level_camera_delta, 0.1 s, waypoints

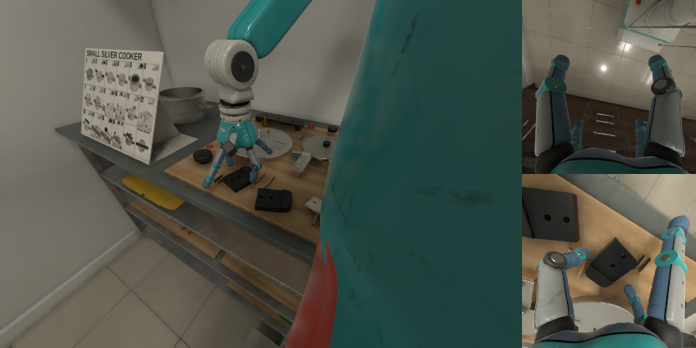R -48 248 334, 0 100 0, -68 0 73, 72, tips 0 -43 123, 92 0 113, 0 42 123, -96 0 108. L -342 121 -232, 0 100 0, 87 0 50, 126, tips 0 73 123, 73 0 123, 0 -73 123, -73 0 123. Base. Head -60 38. Camera 293, 0 62 79, 100 0 0

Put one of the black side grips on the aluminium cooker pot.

R500506499500500500501t500500500i503500497m500500500r500500501 L500500500500500500500 B500500500 E501500
